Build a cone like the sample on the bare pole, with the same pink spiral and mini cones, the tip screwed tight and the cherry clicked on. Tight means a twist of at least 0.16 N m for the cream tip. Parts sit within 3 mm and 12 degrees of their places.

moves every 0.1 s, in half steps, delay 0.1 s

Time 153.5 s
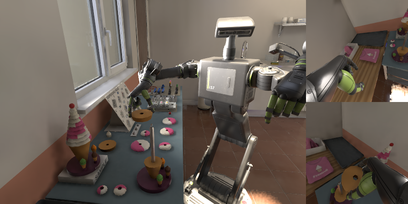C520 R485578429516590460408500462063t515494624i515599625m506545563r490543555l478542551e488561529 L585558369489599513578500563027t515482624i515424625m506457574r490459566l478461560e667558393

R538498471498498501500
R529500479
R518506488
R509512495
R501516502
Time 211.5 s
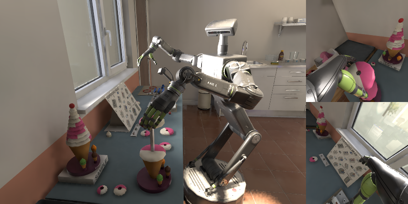C520 R487558624505598483404500471096t515474615i521619616m504620617r487620613l472616593e557549682 L498583420471594518563505578096t515506625i523386621m503391624r487396621l472401605e601564433

L501518502
L503518500
L503522500
L502526499
L502538499
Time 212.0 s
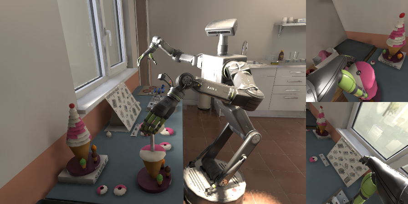C520 R487558625505598483404500471096t515474615i521619616m504620617r487620613l472616593e557549683 L498590420470594518563505578096t516506625i523386621m504391624r487396621l472401605e602566433

L503552500
L503564500e508516501
L503570500e508514501
L502568499
L502558499
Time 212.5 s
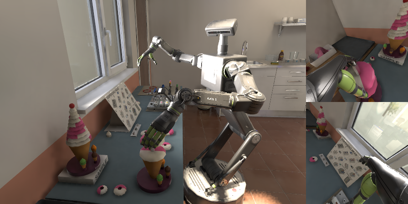C520 R487558624505598483404500471096t515474615i521619616m504620617r487620613l472616593e557549683 L498608420471594518563505578096t516506625i523386621m504391624r487396621l472401605e605571433

L503542500
L503528500
L502518499
L503510500
L503502500
